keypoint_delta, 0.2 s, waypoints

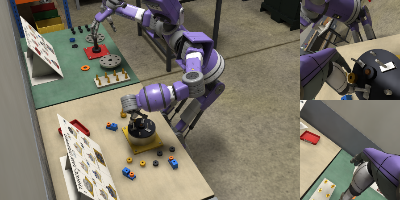R -267 880 1648, 0 100 0, -90 0 -43, 96, tips 15 -12 123, 21 106 124, 4 106 125, -13 107 122. L -106 1118 1205, -24 97 8, -34 0 -94, 20, tips 15 -23 124, 15 -71 125, 6 -44 74, -10 -40 66. Base. Camera 1211, -1 64 77, 100 2 0

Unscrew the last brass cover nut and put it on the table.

R500500500 L498501497499501503510501509t500500500i500501500m500500500r500500500 B500500500
